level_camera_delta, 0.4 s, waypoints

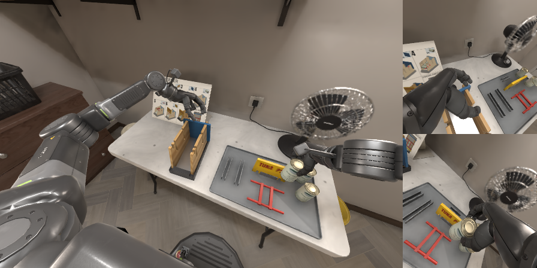R 335 422 249, 0 100 -1, 28 1 96, 45, tips 15 17 124, 24 77 125, 7 77 125, -10 43 56, -22 42 51. L -18 375 486, 48 75 -45, -55 -14 -82, 62, tips 15 -9 124, 23 -85 125, 6 -85 125, -10 -40 66, -21 -39 59. Base. Head 20 43. Camera 645, -1 72 70, 100 1 0

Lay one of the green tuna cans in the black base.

R500497494501500500485t502530492i498485497m500484496r500500500l501499501 L500496494500500500501t500500500i500500500m500500500r500500500l500500500 B500500501
